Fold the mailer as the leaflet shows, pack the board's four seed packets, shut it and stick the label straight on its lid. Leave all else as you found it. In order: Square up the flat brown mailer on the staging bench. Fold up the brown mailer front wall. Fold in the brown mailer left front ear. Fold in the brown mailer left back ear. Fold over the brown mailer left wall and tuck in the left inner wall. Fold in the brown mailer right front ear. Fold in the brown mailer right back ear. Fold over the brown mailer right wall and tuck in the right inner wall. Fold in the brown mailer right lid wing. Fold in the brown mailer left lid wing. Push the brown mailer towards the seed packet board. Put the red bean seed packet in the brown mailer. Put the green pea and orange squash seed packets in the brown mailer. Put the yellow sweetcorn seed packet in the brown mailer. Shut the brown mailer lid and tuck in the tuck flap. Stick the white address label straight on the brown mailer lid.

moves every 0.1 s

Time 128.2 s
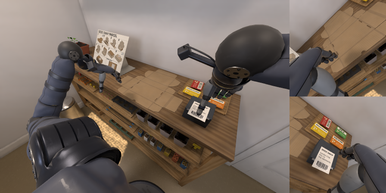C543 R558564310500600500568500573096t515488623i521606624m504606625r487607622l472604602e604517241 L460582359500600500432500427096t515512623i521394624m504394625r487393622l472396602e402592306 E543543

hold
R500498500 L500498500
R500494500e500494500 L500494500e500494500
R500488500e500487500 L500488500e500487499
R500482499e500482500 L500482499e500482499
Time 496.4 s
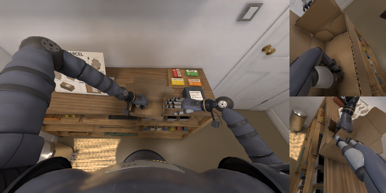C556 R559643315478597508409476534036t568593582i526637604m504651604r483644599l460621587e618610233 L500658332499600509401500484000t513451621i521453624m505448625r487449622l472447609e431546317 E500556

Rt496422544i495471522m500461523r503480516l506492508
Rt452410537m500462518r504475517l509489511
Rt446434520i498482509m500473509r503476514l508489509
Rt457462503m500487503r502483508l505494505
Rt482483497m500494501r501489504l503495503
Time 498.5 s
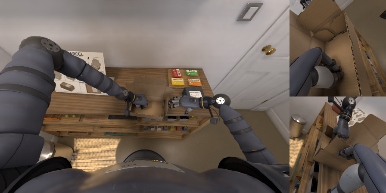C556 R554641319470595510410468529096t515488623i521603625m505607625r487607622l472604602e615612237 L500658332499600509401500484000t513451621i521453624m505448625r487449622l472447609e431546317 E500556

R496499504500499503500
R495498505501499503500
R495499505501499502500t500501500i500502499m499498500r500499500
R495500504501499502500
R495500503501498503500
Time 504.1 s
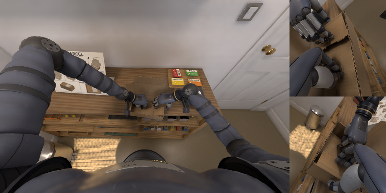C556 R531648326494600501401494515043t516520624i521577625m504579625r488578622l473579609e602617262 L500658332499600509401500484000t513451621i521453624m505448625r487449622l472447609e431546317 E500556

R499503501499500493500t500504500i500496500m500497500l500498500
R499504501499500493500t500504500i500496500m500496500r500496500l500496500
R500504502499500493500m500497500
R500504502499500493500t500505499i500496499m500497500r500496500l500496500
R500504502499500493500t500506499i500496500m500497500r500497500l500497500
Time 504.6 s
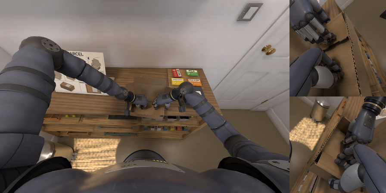C556 R532649326507600499401507515038t516522624i521574625m504577625r488572622l473574609e600616266 L500658332499600509401500484000t513451621i521453624m505448625r487449622l472447609e431546317 E500556

R500504501499500493500m500497500r500497500
R500504501498500494500i500496500l500498500
R500504501499500495500t500505499m500497499r500498500l500498500
R500504501499500497500t500505499i500496499r500499500l500498500
R501504501499500498500t500506499m500497500
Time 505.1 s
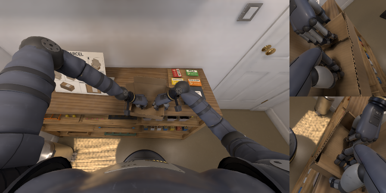C556 R532650326517599497403517515033t515524624i521572625m504573624r488569621l472570609e598616269 L500658332499600509401500484000t513451621i521453624m505448625r487449622l472447609e431546317 E500556

R501504501499499498500t501507499i500496499r500499500
R500504501500499497500t501507499m500498500
R500504501500500497500t501508499i500495500m500497500l500499500
R501504501t501509498i500494499r500499500l500498500
R501504501499500499500t501510498i500494499m500497499
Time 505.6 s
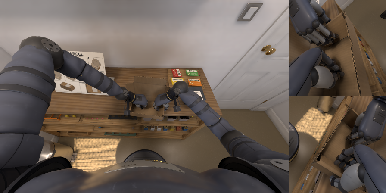C556 R533652326521598497403521514026t516528623i521568625m504570625r488568621l472569609e598615270 L500658332499600509401500484000t513451621i521453624m505448625r487449622l472447609e431546317 E500556

R501503501499500500500t501512497i500493498m500497499r500499500l500498500
R501503501500500502500t501512497i500493499m500497499r500498500l500498500
R502503501t501512497m500497500
R502503501501500502500t501512497i499493499
R501503501500500503500t501513497i499492498m500497500r500498500l500498500
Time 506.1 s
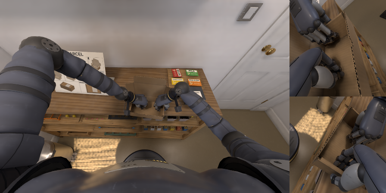C556 R534653326519598497403519514019t516533623i521566625m504567624r488566621l472567609e599616268 L500658332499600509401500484000t513451621i521453624m505448625r487449622l472447609e431546317 E500556

R502504501500500503500t501514496i499490497m500496499
R502504501500500502500t501515495i500489497m500495499r500498499l500498500
R502504501500500502500t501517494i500489497r500498499l500498500
Ri500488497m500495499
Rt501518494
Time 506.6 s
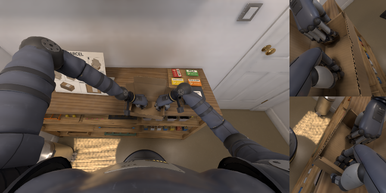C556 R535653326515599498402515514016t516534623i521565625m504565624r488564621l472564609e600616267 L500658332499600509401500484000t513451621i521453624m505448625r487449622l472447609e431546317 E500556

Rt502519493i500487496m500494498
Rt502521492i499486496m501493498l500499500
hold
Rt502522491i499486495r500498500
Rt502523491i500486496m500494498
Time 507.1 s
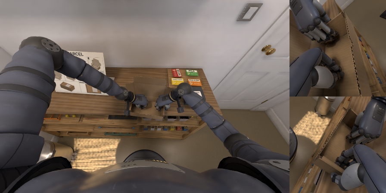C556 R535653326515599498402515514012t516536622i520562624m505563624r488563621l472562609e600616267 L500658332499600509401500484000t513451621i521453624m505448625r487449622l472447609e431546317 E500556

Rt502524490i500486495m500494497r500498500l501499500
Rt502524490i500486495m500494498r500498500
Rt502523490i499487495m500496499r500498500l500498500
Rt502524489m500496499r500498500
R498504501500500501500t503525489i499486495m500495499r500498499l500498500
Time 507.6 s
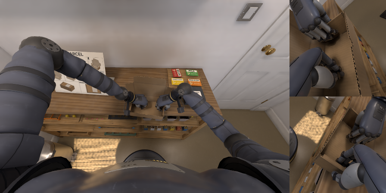C556 R535653326515599498402515515004t516539622i520558624m504559623r488560621l472560609e600616267 L500658332499600509401500484000t513451621i521454624m505448625r487449622l472447609e430546317 E500556

R498505501500500502500t503527487i500485494m500494498r500497499
R498506501500500502500t503528487i500484494m500493498l500498500
R498507502500500502500t503529485i499483493r500498500
R498508501500500502500t504530484
R498509501500500502500t504532483r500498500
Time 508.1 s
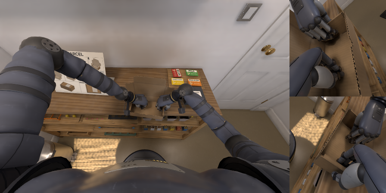C556 R535654326511599499402511515003t515539622i519557624m504558623r488558621l472558609e601616265 L500658332499600509401500484000t513451621i521454624m505448625r487449622l472447609e430546318 E500556

R499509502499500502500t505533482i501483492r500497499
R499510502499500502500
R498511502 L497510500
R498512501500500501500t502521491i498490496m500496499r500498500
R498511500499500502500t499504499i498499500m500499500r500500501
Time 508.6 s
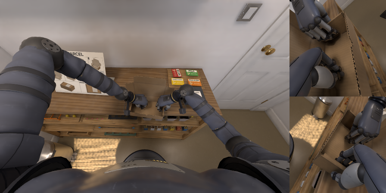C556 R535654326508600500401508515004t517538623i522556623m504557623r488557621l472558609e601616265 L500658332499600509401500484000t513451621i521454624m505448625r487449622l472447609e430546318 E500556

R498510500t499500499i498502500m500502500r500502500l500501500 L497509500
R498508501499500501500t500499499i499503500m500503500r500503500l500503500
Rt500500499
R498501501r500502500
Ri500499500m500499500
Rt500503499m500499500
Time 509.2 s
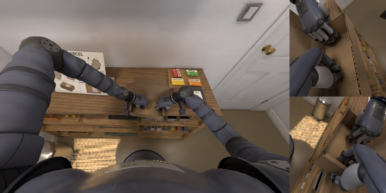C556 R534656325507600499401507515010t515533623i521558623m504559623r488561621l472561609e601617263 L500658332499600509401500484000t513451621i521454624m505448625r487449622l472447609e430546317 E500556

hold
Rt500504499
Rt501505499
hold
Rt501506499
R499499501500500501500t501504499i500502500m500502500r500502500l500501500
R501496501
R501492501501500502500r500501500l500501500
R501485501
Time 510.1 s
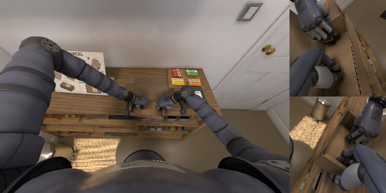C556 R535654325505600499401505515010t516535623i521560623m504561623r488562621l472562609e602616262 L500658332499600509401500484000t513451621i521454624m505448625r487449622l472447609e430546317 E500556

R500481501501500502500
R500479502502500501500t500503498
R500479501502500501500
R499480501501500501500
R499484501501500501500t499494502i500501502m500499502r500498501
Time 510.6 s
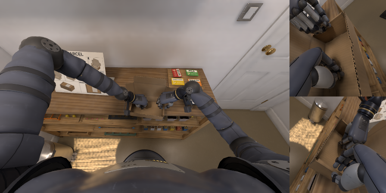C556 R535643325502600503401502515008t516537621i521560623m504561623r488562621l472562609e604614264 L500658332499600509401500484000t513451621i521454624m505448625r487449622l472447609e430546317 E500556

R501492502t499492503
Rt499492503i500499501m500498501r500497501l501495500
R501501502i500496500m500496500r500495500
R501501502i500495500m500495500r500495500l500495500
Ri500496500r500495500l500495500
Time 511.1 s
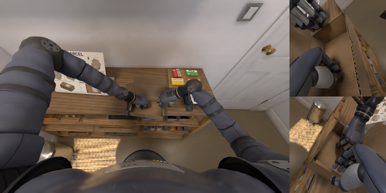C556 R536641325502600503401501515014t515529624i521558625m504557625r488557622l473557609e605614264 L500658332499600509401500484000t513451621i521454624m505448625r487449622l472447609e431546317 E500556

Ri500495500m500495500r500495500l500495500
Ri500495500m500495500r500495500
Ri500495500r500497500
Rt501510498i500496498m500499499
Rt500503500i500499500m500499500
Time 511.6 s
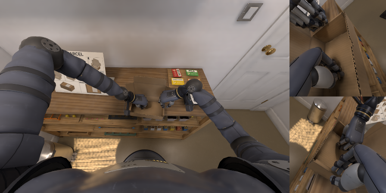C556 R536641326502600503401501515005t515530624i521550625m504551625r488551622l472552609e605613264 L500658332499600509401500484000t513451621i521454624m505448625r487449622l472447609e431546317 E500556

Rt500505500i500500501
Rt500503501
R499503501t500505500
R499506501t500505500
R499509501t500505500
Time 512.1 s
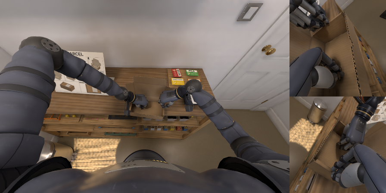C556 R536642326502600503401501515000t515538624i521551626m504550625r488551622l472552609e605614264 L500658332499600509401500484000t513451621i521454624m505448625r487449622l472447609e431546317 E500556

R500510502t500505500
R500511501t500505500i500500499
R501512501t502518493i499493497m500497499
Rt504531484i498486493m501494497
Rt504529485i498484493m501494497r500496500l500496500
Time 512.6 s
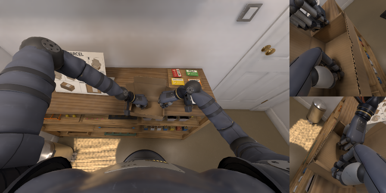C556 R535642326501600504401500515000t514542624i522548625m504547623r488551622l472552609e605614264 L500658332499600509401500484000t513451621i521453624m505448625r487449622l472447609e431546318 E500556

R502512501t504522490i498487495m500495499
Rt503519492i497491496m500497499r500501500l500501500
Rt503517493i498490496r500499500l500499500
Rt503511496i499492497m500498500
Rt502505498i499495498m500499501
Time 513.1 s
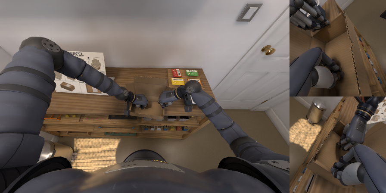C556 R535642326501600505401500515000t514543623i522549625m504547623r487548622l472550609e605614264 L500658332499600509401500484000t513451621i521453624m505448625r487449622l472447609e431546318 E500556

Rt502504499m500500501
R503513501
Ri499496499
R503512500
hold
hold
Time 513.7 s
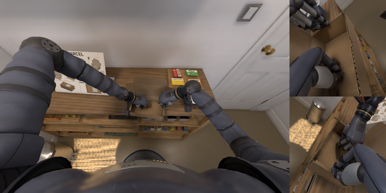C556 R535642326501600505401501515000t514543623i522550625m504547624r488547622l472549609e605614264 L500658332499600509401500484000t513451621i521453624m505448625r487449622l472447609e431546318 E500556

hold
R505495501498500503500
R510489500498499507500
R515487500499499511500i499497499m500501500r500504500l501504500
R520488498500499514500t502507498m500500499
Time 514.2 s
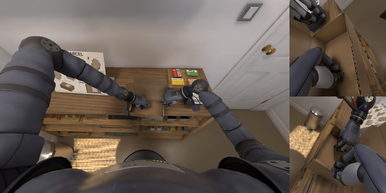C556 R539638325489599503402489514000t514542624i521550626m504549625r488549622l473550609e608613261 L500658332499600509401500484000t513451621i521454624m505448625r487449622l472447609e430546317 E500556

R522489499501499515500t502508497i499496498 L497509499
R523491500501498515500t502509497i499495498r500501500
R523492500501498515500t502511496i499493497m500498500
R523493500500498515500t503512495m500498499
R521494504500498515500t503513495i499492497m500497499
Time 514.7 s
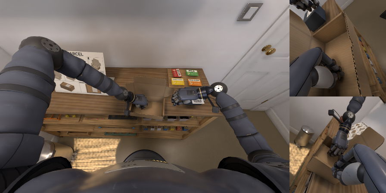C556 R551632324461592504409461510000t514543623i521550625m504549624r488551622l473553609e614611250 L500658332499600509401500484000t513451621i521454624m505448625r487449622l472447609e430546317 E500556

R518495510500498515500t503514494i499491496
R515497515499498515500t503514494
R514498518499497515500t503515494i499490496
R512498520498497513500t504516493m501496498
R508499523498497511500t504517493i499489495
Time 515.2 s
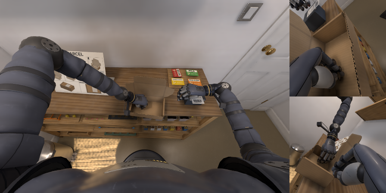C556 R558629332437578501422437507000t513544623i520551626m504549625r488551622l473553609e611613255 L500658332499600509401500484000t513451621i521454624m505448625r487449622l472447609e430546317 E500556

R503500526497497508500t504518492i500488495
R499501529497497505500t504519491i500487494
R495501528497498504500t504520491m500495497
R490501525497498504500t504520490i498487494
R483502520497498502500t504521490i497487494e481499524
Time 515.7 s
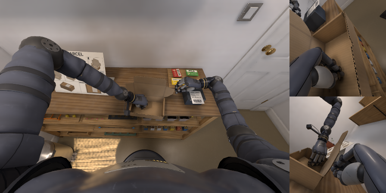C556 R555629346429571494429430507000t514545623i522550625m504549624r488551622l473553609e603610273 L500658332499600509401500484000t513451621i521454624m505448625r487449622l472447609e430546317 E500556

R478502515497499501500t504522489i497486494m501494497
R485501508t505522489i499485493
Rt506524488i503482492
R500501501500500500500t506524487
Rt505524487i498483492m501492496
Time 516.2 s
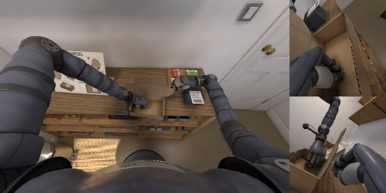C556 R550629349429570492430429507000t513547622i521550625m504550625r488551622l473553609e598611277 L500658332499600509401500484000t513451621i521454624m505448625r487449622l472447609e430546317 E500556

Rt506525487
R499501501t506526486i498482492
R499501499t506526485i497482491m501491495
R498501497t506527484i497481490
R497500496i497480490
R497500496t506528483m500490495
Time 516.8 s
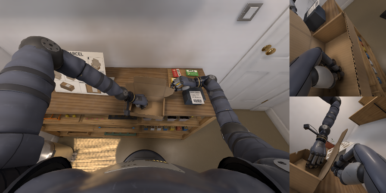C556 R550629347429570492430429507000t514548622i522550625m505550625r488551622l473553609e599611276 L500658332499600509401500484000t513451621i521454624m505448625r487449622l472447609e431545317 E500556

R498501496501500500500t506529482
R498502496t506530481i497479489m499489494
R498501495502500500500
R498501495t507530481i497478489
R498502495502500500500
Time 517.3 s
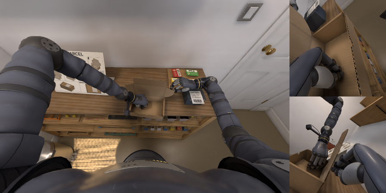C556 R549629344429570494430429506000t512549621i521549625m502549625r488551622l473553609e600613272 L500658332499600509401500484000t513451621i521454624m505448625r487449622l472447609e431545317 E500556

R498502495502500499500
R498502495502500499500i498480489
R499502495
R498502495501501500500
R498502495502501500500
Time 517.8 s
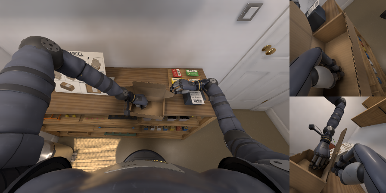C556 R548630341430571497429430504000t512549621i521548624m502549625r488551622l473553609e601614268 L500658332499600509401500484000t513451621i521454624m505448625r487449622l472447609e431545317 E500556

R498501495
R497501496501500500500
R496501496501501500500
R495502497
R495502497500501501500 L497508499
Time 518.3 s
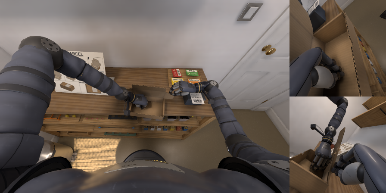C556 R547630339430571500429430503000t512549621i521547624m502549625r488551622l473553609e601616264 L500658332499600509401500484000t513451621i521454624m505448625r487449622l472447609e430545317 E500556

R495502496500501501500
R494501496501501501500
R494501496501501500500
R494502496500501500500
R495501497
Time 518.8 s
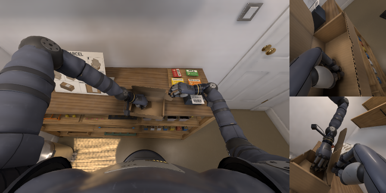C556 R545631336429571502429429504000t512549621i521547624m502549625r488551622l473553609e601617261 L500658332499600509401500484000t513451621i521454624m505448625r487449622l472447609e430545317 E500556

hold
hold
hold
R497501500500502501500
R495500498500503501500
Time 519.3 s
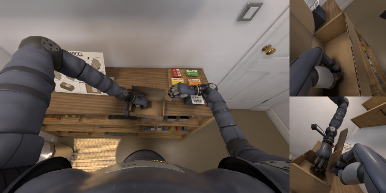C556 R544631336429570503430429504000t512549621i521547624m502549625r488551622l473553609e601618259 L500658332499600509401500484000t513451621i521454624m505448625r487449622l472447609e430545317 E500556

R493500497500503501500
R493500497500504502500
R493500497500505502500
R493499498500506502500
R493499498500508503500e493507483
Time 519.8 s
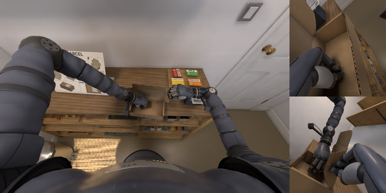C556 R542630334428569509432427510000t512549621i521547624m502549625r488551622l473553609e601620254 L500658332499600509401500484000t513451621i521454624m505448625r487449622l472447609e430545317 E500556

R493500498499510503500
R493501498499511503500
R493500499500511503500
R493500499500510503500
R494500500500510503500
